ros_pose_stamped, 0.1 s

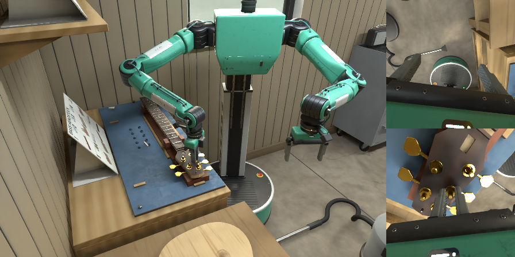R 551 -269 81, 0 0 -100, -92 39 0, 16. L 702 131 197, 0 0 -100, 0 -100 0, 110. Base. Camera 1524 -257 833, -85 -1 -52, 0 100 -2
right_pose: {position: {x: 0.5510, y: -0.2687, z: 0.0808}, orientation: {x: 0.550, y: -0.835, z: -0.001, w: 0.001}}
right_gripper: {position: 0.0162}
left_pose: {position: {x: 0.7019, y: 0.1307, z: 0.1968}, orientation: {x: -1.000, y: -0.001, z: 0.001, w: 0.000}}
left_gripper: {position: 0.1100}
base: {forward: 0.0000, left: 0.0000, turn_left: 0.000}

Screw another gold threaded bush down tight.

right_pose: {position: {x: 0.5509, y: -0.2692, z: 0.0808}, orientation: {x: 0.550, y: -0.835, z: -0.001, w: 0.001}}
right_gripper: {position: 0.0312}
left_pose: {position: {x: 0.7020, y: 0.1306, z: 0.1967}, orientation: {x: -1.000, y: -0.001, z: 0.001, w: 0.000}}
base: {forward: -0.0001, left: 0.0000, turn_left: 0.000}
